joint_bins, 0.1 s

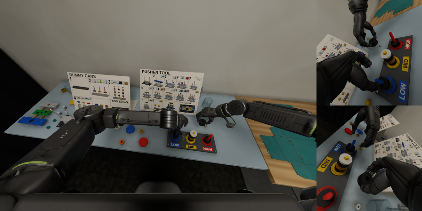R joints 82 72 -109 108 104 -34 -41, 452 -260 121, 0 -1 -100, 46 89 0, 31, tips 13 15 104, 20 59 105, 5 58 105, -9 35 47, -18 35 42. L joints 64 13 -90 108 34 -67 53, 407 -123 130, 1 -1 -100, -67 74 -1, 52, tips 13 -6 104, 20 -71 106, 5 -71 105, -8 -34 54, -18 -34 48. Torso joints 837. Base. Head 0 50. Camera 131 -2 652, 64 0 -77, 0 -100 0

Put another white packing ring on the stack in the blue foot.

130 122 128 139 106 128 158 50 128 128 128 128 128 128 128 128 128 128 128 128 128 128 128 127 143 128 134 129 135 122 163 128 127 128 128 128 128 128 128 128 128 128 128 128 128 128 128 128 128 128 128 128
